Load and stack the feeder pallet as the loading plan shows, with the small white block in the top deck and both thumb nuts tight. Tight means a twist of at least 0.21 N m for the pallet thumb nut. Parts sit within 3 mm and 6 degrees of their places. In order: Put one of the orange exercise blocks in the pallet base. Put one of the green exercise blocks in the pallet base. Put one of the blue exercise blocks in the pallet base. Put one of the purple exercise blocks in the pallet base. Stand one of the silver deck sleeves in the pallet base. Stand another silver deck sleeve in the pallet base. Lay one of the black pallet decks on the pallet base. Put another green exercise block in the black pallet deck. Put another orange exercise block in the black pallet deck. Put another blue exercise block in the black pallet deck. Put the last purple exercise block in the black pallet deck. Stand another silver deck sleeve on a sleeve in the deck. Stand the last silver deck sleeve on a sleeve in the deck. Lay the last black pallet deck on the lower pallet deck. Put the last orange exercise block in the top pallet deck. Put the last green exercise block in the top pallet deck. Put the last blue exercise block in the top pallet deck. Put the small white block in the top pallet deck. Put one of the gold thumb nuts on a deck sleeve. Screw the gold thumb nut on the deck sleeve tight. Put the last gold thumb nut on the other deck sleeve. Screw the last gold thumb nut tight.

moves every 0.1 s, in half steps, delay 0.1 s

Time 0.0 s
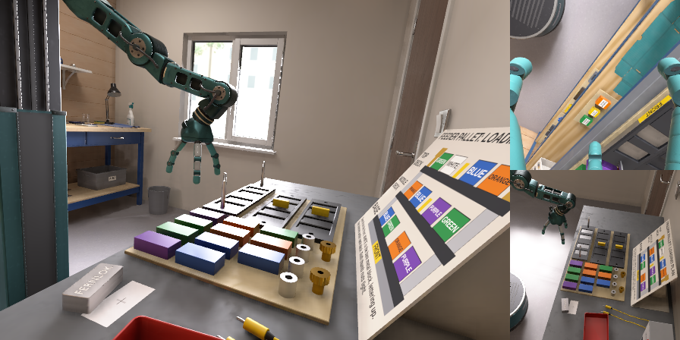C510 R459542442500600500597500477148t500416653i573542653m427542653e416459452

hold
R500496500e500496500
R500484500e500484500
R500476500e500476500
R498482501e500480500
R498492501
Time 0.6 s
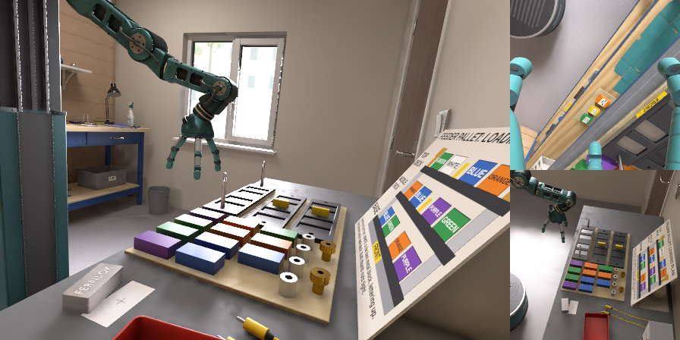C510 R459538442500600500597500477148t500416653i573542653m427542653e416456452

hold
hold
hold
hold
R489528520507486496500
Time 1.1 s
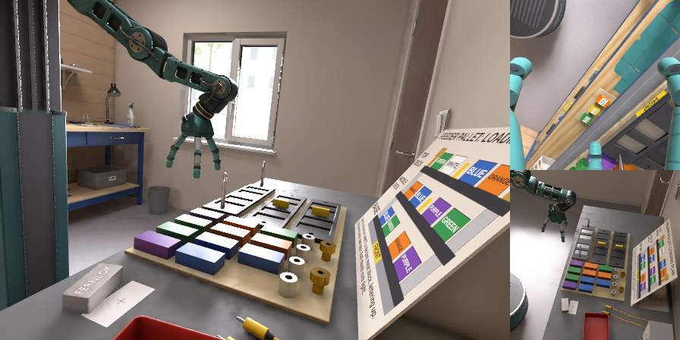C510 R458538442500600500597500477148t500416653i573542653m427542653e416455452

R477554537514472490500
R476554542515468488500
R485536537515468486500
R489526536515468486500
R491522536515466486500
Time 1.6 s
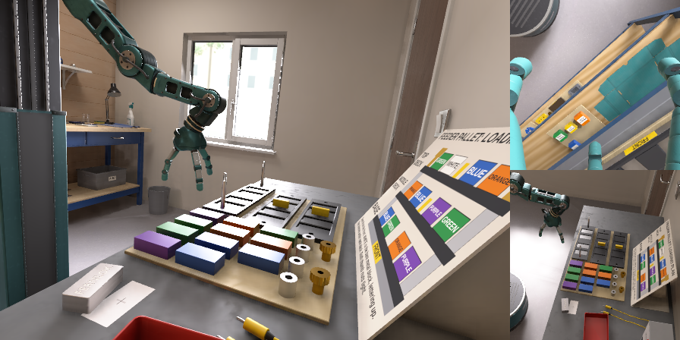C510 R454548451508599513600492502148t500416653i573542653m427542653e407467456

R494516533515466486500
R494510533512468484500
R492506531510468485500
R490502532510466485500
R492498531510466485500
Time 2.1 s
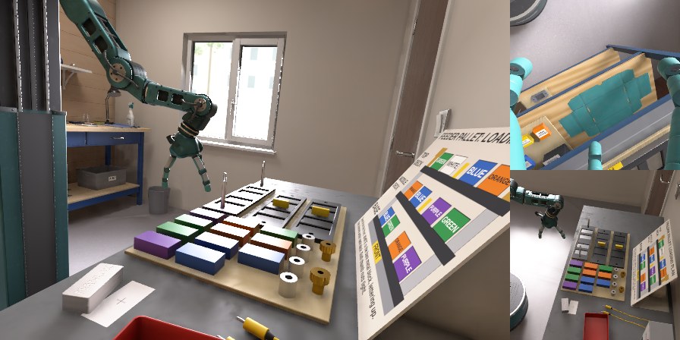C510 R452551461514595529592477531148t500416653i573542653m427542653e398475460

R493496529511466487500
R493492527509464487500
R492490525507464486500
R492488523507466486500
R490486523507466486500
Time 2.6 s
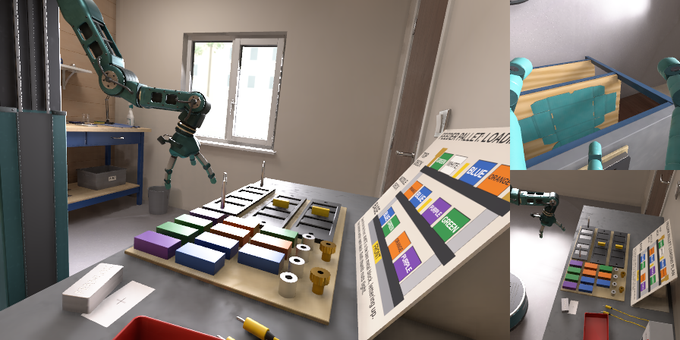C510 R450549469515590542573462556148t500416653i573542653m427542653e390481463

R489484522507464486500
R489484522505464486500
R491482519503464487500
R492480517503464487500
R490480515503464487500
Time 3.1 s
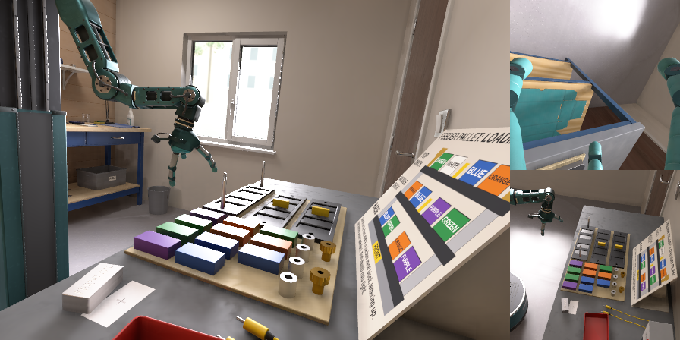C510 R447545474510586550545451575148t500416653i573542653m427542653e384484465

R489480513501464487500
R489478511499464488500
R489476511499464488500
R490476509499464488500
R489476507497464488500
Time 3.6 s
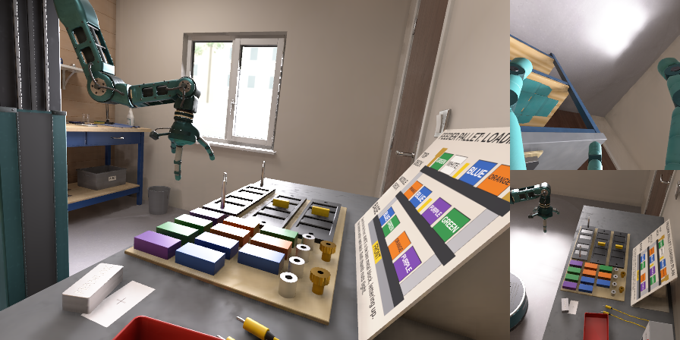C510 R444538478502585552511448585148t500416653i573542653m427542653e379486466

R489476505497464488500
R489476505497464488500
R490476503495464489500
R489476499493464487500
R489474499491466488500
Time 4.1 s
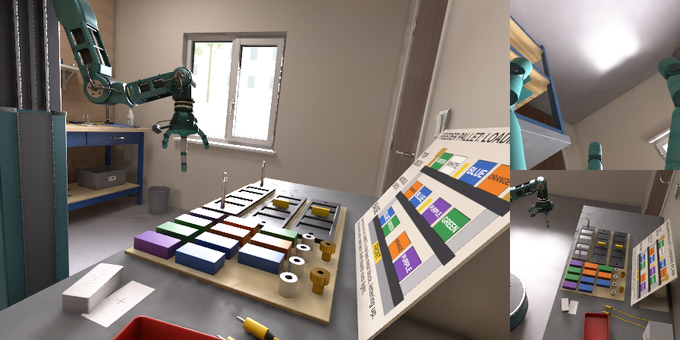C510 R441532479494588548476452585148t500416653i573542653m427542653e376488468

R491474498491466488500
R491474496491464488500
R492474492489466489500
R492472492489466489500
R492472492487466489500
